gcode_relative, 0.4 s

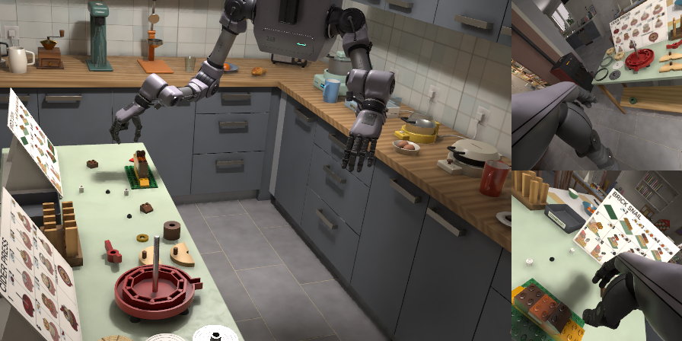R 453 -441 981, 0 0 -100, 77 -64 0, 48, tips 15 15 124, 23 78 125, 5 78 125, -11 40 66, -27 38 59. L 593 425 1179, 0 0 -100, -100 0 0, 96, tips 15 12 123, 26 -105 124, 5 -106 125, -16 -106 122, -40 -102 103. Base. Camera 2008 699 1730, -85 -34 -40, -41 91 10

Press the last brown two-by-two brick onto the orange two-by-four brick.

T1 G91 G1 X15.7 Y-81.5 Z-5.1 A0.2 B-0.1 C9.0 S48.0
